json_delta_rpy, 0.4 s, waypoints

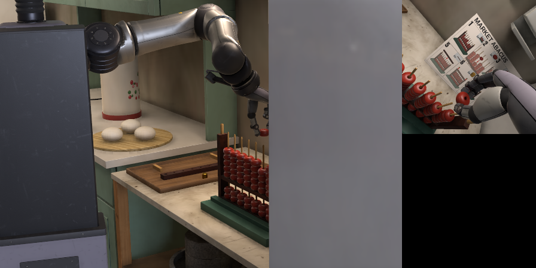R -164 -501 245, 0 0 -100, 27 -96 0, 18, tips 14 25 104, 20 56 105, 5 56 105, -8 36 47. Base. Camera -1583 -54 628, 95 -20 -25, -22 -98 -3

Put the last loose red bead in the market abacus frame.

{"arm": {"position": {"x": -0.7, "y": 1.2, "z": -13.9}, "rotation": {"roll": -0.1, "pitch": 0.1, "yaw": -0.1}, "grip": 0.04, "thumb": {"thumb_x": -0.1, "thumb_y": 9.1, "thumb_z": -2.7}, "index": {"index_x": -0.4, "index_y": -3.8, "index_z": -0.9}, "middle": {"middle_x": -0.2, "middle_y": -5.4, "middle_z": -1.9}, "ring": {"ring_x": 0.0, "ring_y": 0.0, "ring_z": -0.1}}}
